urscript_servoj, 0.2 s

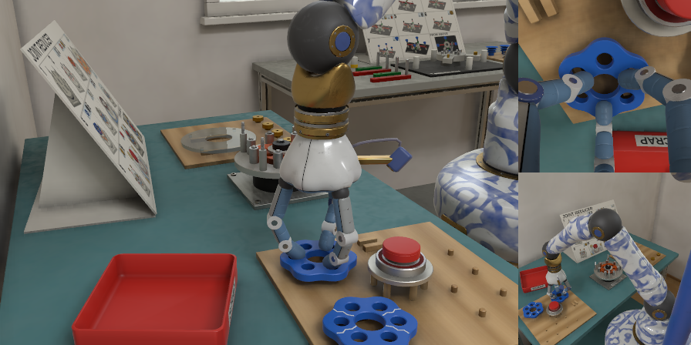R joints -30 31 -17 102 11 48 -32, 504 133 34, 1 0 -100, 76 64 0, 29, tips 0 -20 144, 20 12 145, -21 11 145. Torso joints 461. Base. Camera 759 666 361, -30 -88 -36, -94 33 -3
servoj([-0.5269, 0.5356, -0.2998, 1.7888, 0.1959, 0.8408, -0.5637])
rq_move(204)
set_thumb([0.000, -0.020, 0.144])
set_index([0.020, 0.012, 0.145])
set_middle([-0.021, 0.011, 0.145])
set_torso([0.461])
set_base([0.000, 0.000, 0.0000])

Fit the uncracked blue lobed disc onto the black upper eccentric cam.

servoj([-0.5259, 0.5294, -0.2995, 1.7947, 0.1961, 0.8390, -0.5649])
rq_move(231)
set_thumb([0.000, 0.001, 0.133])
set_index([-0.010, -0.006, 0.124])
set_middle([0.010, -0.006, 0.124])
set_base([0.000, 0.000, -0.0001])
